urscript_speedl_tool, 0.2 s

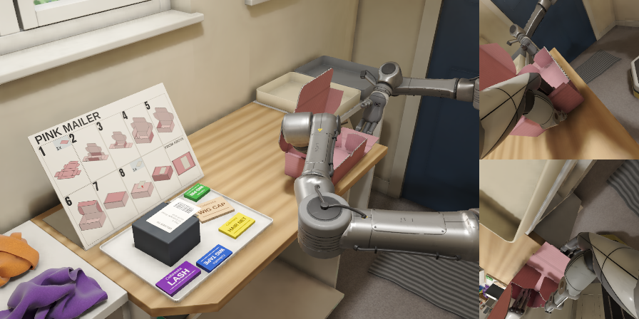R 412 745 1471, -59 0 -81, 0 100 0, 104, tips 9 -10 133, 25 113 135, 7 113 135, -11 113 131. L 215 769 1153, -7 100 3, -63 -2 -78, 3, tips 17 -40 134, 24 -60 135, 5 -59 134, -11 -59 131. Base. Camera 1591, 0 52 85, 100 0 0

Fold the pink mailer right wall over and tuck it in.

speedl(in_tool([-0.001, -0.063, 0.017, 0.00, 0.00, 0.00]), a=5) # right
rq_move(0) # right
set_thumb([0.000, 0.000, 0.000]) # right
set_index([0.000, 0.000, 0.000]) # right
set_middle([0.000, 0.000, 0.000]) # right
set_ring([0.000, 0.000, 0.000]) # right
speedl(in_tool([0.000, 0.000, 0.000, 0.00, 0.00, 0.00]), a=5) # left
rq_move(255) # left
set_thumb([0.000, 0.000, -0.005]) # left
set_index([0.000, 0.000, 0.000]) # left
set_middle([0.000, 0.000, 0.000]) # left
set_ring([0.000, 0.000, 0.000]) # left
set_base([0.000, 0.000, 0.00])
